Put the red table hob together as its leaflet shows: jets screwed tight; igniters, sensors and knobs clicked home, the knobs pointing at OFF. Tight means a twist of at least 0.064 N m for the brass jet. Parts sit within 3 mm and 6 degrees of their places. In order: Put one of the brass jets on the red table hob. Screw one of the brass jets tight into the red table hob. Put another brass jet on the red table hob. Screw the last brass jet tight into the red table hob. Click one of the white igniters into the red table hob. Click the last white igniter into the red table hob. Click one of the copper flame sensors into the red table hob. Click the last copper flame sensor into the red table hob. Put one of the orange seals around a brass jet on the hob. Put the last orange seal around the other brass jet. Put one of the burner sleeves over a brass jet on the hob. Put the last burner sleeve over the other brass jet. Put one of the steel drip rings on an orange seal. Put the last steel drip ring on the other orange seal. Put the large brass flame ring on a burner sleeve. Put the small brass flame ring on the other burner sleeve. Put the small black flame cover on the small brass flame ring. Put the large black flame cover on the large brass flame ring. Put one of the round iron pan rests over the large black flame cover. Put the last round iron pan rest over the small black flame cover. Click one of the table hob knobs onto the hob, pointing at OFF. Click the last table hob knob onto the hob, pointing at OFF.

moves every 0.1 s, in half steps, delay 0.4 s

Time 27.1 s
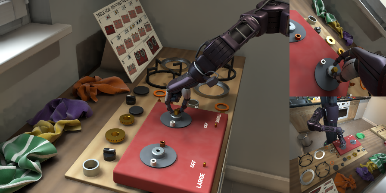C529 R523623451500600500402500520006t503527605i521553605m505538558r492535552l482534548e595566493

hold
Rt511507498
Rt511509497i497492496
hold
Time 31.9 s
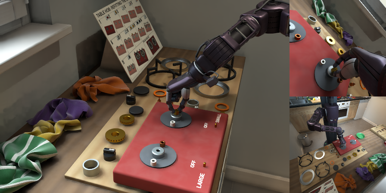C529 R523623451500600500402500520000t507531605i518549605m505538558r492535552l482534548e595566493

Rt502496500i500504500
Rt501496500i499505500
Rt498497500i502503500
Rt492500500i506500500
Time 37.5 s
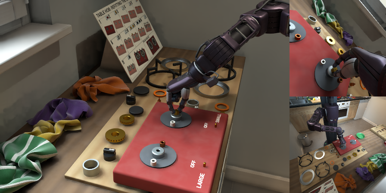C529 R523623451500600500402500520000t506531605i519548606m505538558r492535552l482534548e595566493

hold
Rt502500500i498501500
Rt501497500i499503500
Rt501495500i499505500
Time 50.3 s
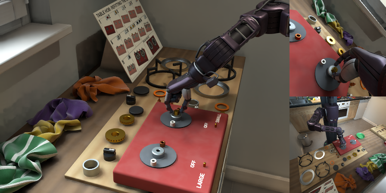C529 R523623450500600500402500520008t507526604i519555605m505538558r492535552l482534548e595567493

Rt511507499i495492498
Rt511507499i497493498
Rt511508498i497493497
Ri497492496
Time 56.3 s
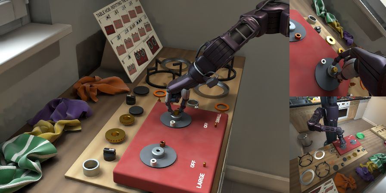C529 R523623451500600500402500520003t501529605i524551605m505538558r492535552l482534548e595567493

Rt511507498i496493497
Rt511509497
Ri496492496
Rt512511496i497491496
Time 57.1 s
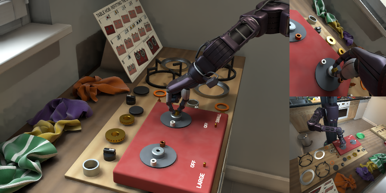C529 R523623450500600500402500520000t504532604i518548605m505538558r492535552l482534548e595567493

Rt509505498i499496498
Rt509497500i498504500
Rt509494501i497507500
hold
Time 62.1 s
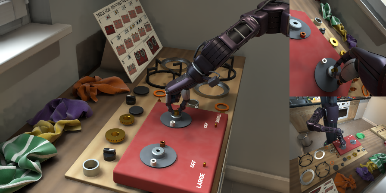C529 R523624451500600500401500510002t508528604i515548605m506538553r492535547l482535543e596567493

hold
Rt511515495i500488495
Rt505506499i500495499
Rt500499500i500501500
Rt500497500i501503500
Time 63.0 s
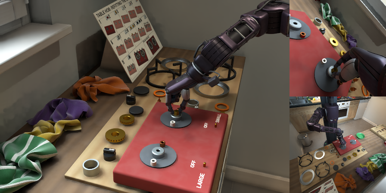C529 R523624451500600500400500509004t508527604i515549605m506538552r491536547l482535543e596567494

Rt502499500m500500506r500499506l501499505
Rt501500500i499500500l501499503
R501496498i499500500r500499504l501499503
R503486499r500500502
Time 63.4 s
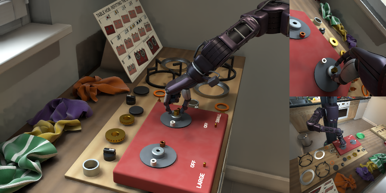C529 R523624451500600500400500509014t510520604i514557605m506537556r491535548l481535544e596567494

R508472502500502500500t501499500i500502500m499500501l500500501
R524464512500506500500
R541464524500510500500i500501500
R559484538500518500500
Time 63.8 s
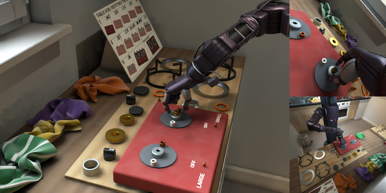C529 R523624451500600500400500509016t512519604i513559605m506537561r491534554l482533549e596567494

R573506548500526500500e560498536
R580526553501530498500
R580532553501530498500
R574540551501526498500
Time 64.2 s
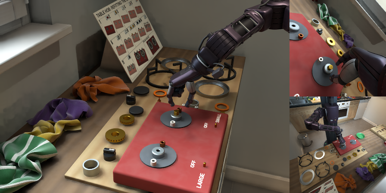C529 R527618453500600500401500513017t513518604i513560605m505537562r491534555l482533550e600564496

R563544545503522499500
R544542533503514499500
R526534519500506500500
R511520506500502500500
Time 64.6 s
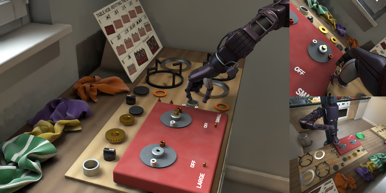C529 R542621464500600500405500531017t513518604i513560605m505537562r491534555l482533550e612565503

R504508499
hold
hold
R507494498500498500500
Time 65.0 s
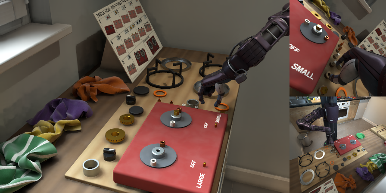C529 R551629471500600500409500541017t513518604i513560605m505537562r491534555l482533550e622570507

R516488495500496500500
R532490491500488500500
R544498487500482500500e539494508
R544506487500484500500e539498508
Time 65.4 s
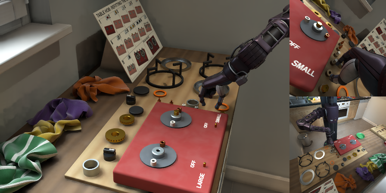C529 R552630471500600500409500541017t513518604i513560605m505537562r491534555l482533550e622571507

R533510489500490500500e526502504
R517510493
hold
hold
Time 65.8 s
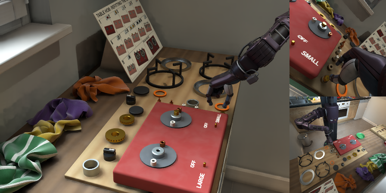C529 R558629470500600500406500533017t513518604i513560605m505537562r491534555l482533550e627570508

R501500498500498500500
hold
hold
hold
R499506497501504498500
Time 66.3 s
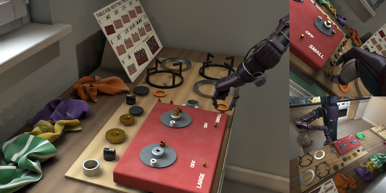C529 R561631469500600500405500531017t513518604i513560605m505537562r491534555l482533550e631571509

R501516496501506498500
R501522496
R501520496500502500500
R501516498
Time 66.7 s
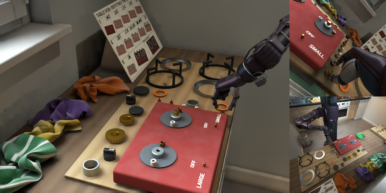C529 R562631469500600500405500530017t513518604i513560605m505537562r491534555l482533550e631571509

R501512498
R500508500
R499506497
hold
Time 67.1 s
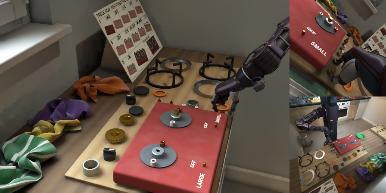C529 R562635468501600500405501533017t513518604i513560605m505537562r491534555l482533550e630573508

hold
R501498498
Rt500504500i500495500
hold
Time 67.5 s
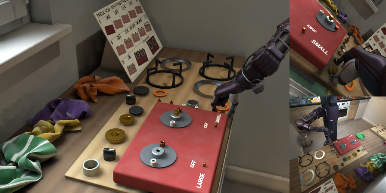C529 R562637468501600500405501533017t513518604i513560605m505537562r491534555l482533550e630574508

Rt500504500i500495500
Rt500503500i500495500
Rt500503500i500495500
Rt500503500i500495500
Rt499503500i500495500
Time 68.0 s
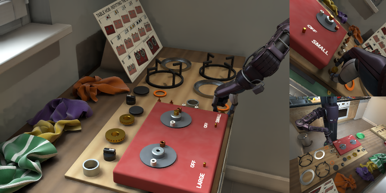C529 R562636468501600500405501533012t513521604i513556605m505537562r491534555l482533550e629574508

Rt500503500i501494500
Rt500504500i500499499
Rt500501500i500496499
Rt500505498i501492497m500500499r500500499l500500499
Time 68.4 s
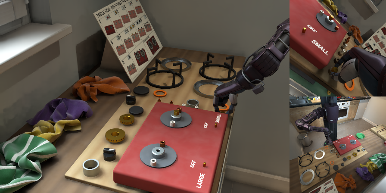C529 R562636468501600500405501533007t513525604i513551606m505537562r491534555l482533550e629574508

Rt501510497i502487496m500500497r500500497l501500498
Rt501511496i502487495
Rt501511497m500500497l501501498
Rm501500497r500500498l501500498
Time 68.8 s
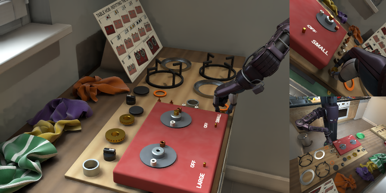C529 R562636468501600500405501533005t513526605i513550606m505537562r491534555l482533550e629574508

Rr500500498
Rm500500497r500500498l500500498
hold
Rm500500498r500500498l500500498
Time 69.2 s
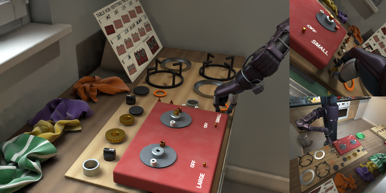C529 R561637468501600500405501533003t513527604i513548605m505537559r491534552l483533547e629574508

Rm500500498r500501498l500500498
R501498498
R501494498m500500498r500501498l500501499
R501486498
R499476496
R495462490
R488448486500498500500
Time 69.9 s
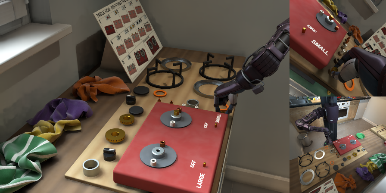C529 R562636468501600500405501533003t513527604i513548605m505537555r492535549l482533544e629574508

R477442474500496500500
R468446462500494500500e454466492
R455460444500490500500e431466480
R442474431500486500500e412462468
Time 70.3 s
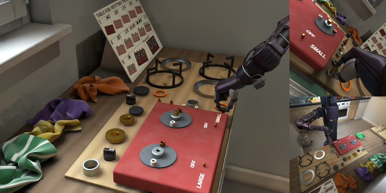C529 R561631468500600500405500532004t513527604i513548605m505537553r492535548l482534543e629572508

R433486422500482500500e404466459
R429490419500478500500
R431490415500476500500
R433494415500474500500
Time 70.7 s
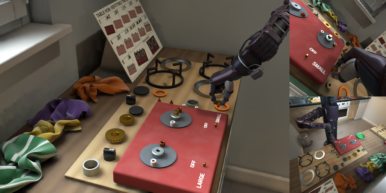C529 R554622460501600500404501527004t513527604i513548605m505537553r492535548l482534543e621566506

R431494415499474502500
R430494417499474502500
R428494416499476502500
R426494416499476502500
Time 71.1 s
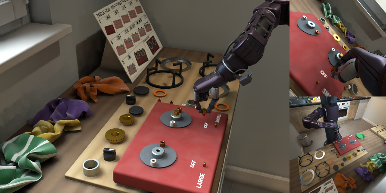C529 R540620444501600500401501513004t513527604i513548605m505537553r492535548l482534543e602561498

R426492417499478502500
R427492420499480502500
R435496429499484502500
R447504441499490502500
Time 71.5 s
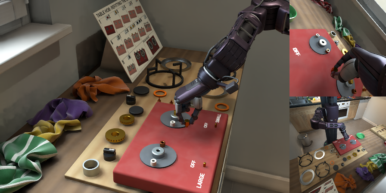C529 R526619428501600500400501496004t513527604i513548605m505537553r492535548l482534543e588562486

R466512462499494502500
R481516479
R494512492
R499506497502500501500
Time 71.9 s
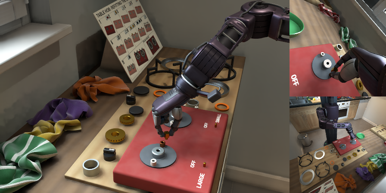C529 R512618413501600500401501483004t513527604i513548605m505537553r492535548l482534543e577563472

R501500498
Rt502512496i502489496m500501499r500501499l500501500
hold
R503500499
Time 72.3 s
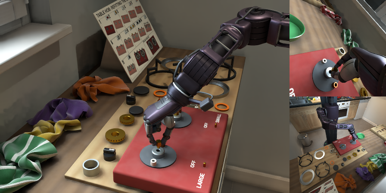C529 R508620409500600500402500481004t513527604i513548605m505537553r492535548l482534543e574566466

R503502497
R501506496
R501508496e499500497
R501508498e499500497
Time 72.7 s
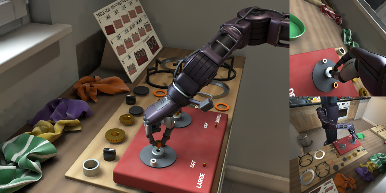C529 R508621409501600500402501481004t513527604i513548605m505538553r492536547l482535543e573566466

R500506500
R500508500
R501508498
R501506498
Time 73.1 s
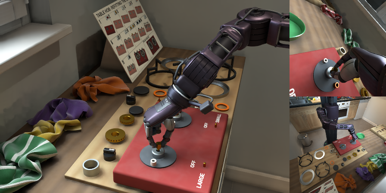C529 R508622409501600501402501481004t513527604i514548605m505538553r492536547l482535543e573566466

hold
hold
Rt501506498i501494498m500500501r500500501l500500501
Rt500496500i500504500m500500502
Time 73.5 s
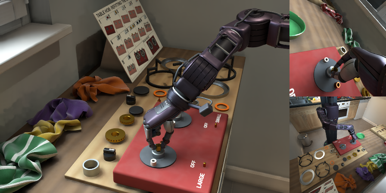C529 R508624409501600501402501481004t513527604i514548605m505538553r492536547l482535543e573567465

Rt499495500i501505500r500499502l500499502
Rt495497500i505503500m500500502r500499502
Rt491501500i508499500m500500502
R503500499t490505500i510496500r500500502l501500501
Rt493506500i506494500m500500502l501500501
Rt500508500i500493499
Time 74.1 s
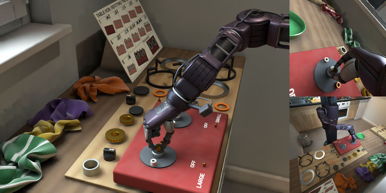C529 R508624409500600500402501481008t513524604i514551605m506538554r492536548l481535544e573567465

R501500498t507511499i495489497l500500501
Rt510512498i493487496
Rt511508499i495491497r500500501l500500501
Rt511508498
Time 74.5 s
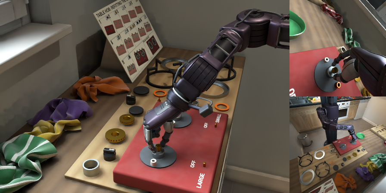C529 R508624409500600500402501481005t503526604i524549605m505538556r492535550l482534546e573567465

Ri498491496m500500501
Rt510510496i497491495
Rt510511496i497490495
Rt510512496
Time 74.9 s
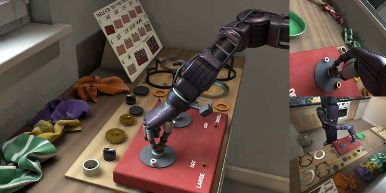C529 R508624409500600500402500481000t505530605i520545606m505538557r492535551l482534547e573567465

Rt509513496i498489495
Ri498488495
Rt508514495
Rt503499499i498502500
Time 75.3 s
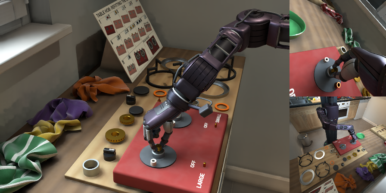C529 R508624409500600500402501481002t508528604i518546605m505538558r492535552l482534547e573567465

Rt502496499i499504500
Ri499505500
Rt498497500i503503500
Rt492500500i507500500
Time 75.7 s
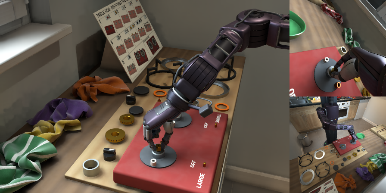C529 R508624409500600500402501481004t512526605i513548605m505538558r492535552l482534547e573567465

Rt489503500i510497500
Rt490506500i509495500
Rt497507500i504494499
Rt504510499i497490497
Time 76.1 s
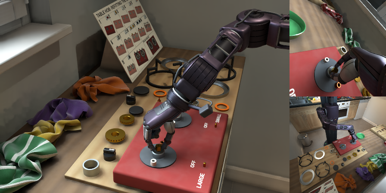C529 R508624409500600500402501481010t513523604i513552605m505538558r492535552l482534547e573567465

Rt510512498i494487496
Rt512508499
Ri496492497
Rt510508498i495492496
